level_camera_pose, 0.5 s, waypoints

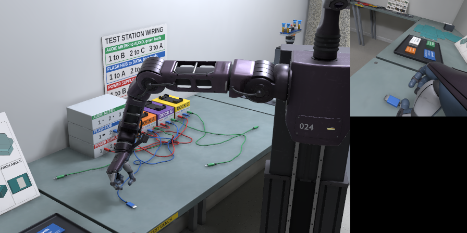R -152 737 1236, 34 89 -31, -69 0 -73, 14, tips 14 21 90, 14 58 92, 5 37 62, -8 33 56, -17 33 50. Base. Camera 1642, 0 37 93, 100 -1 0
R462684559534589469431500427014t500500500i500500500m500500500r500500500l500500500 B500500500

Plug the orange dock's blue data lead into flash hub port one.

R462690559533589469431500427014
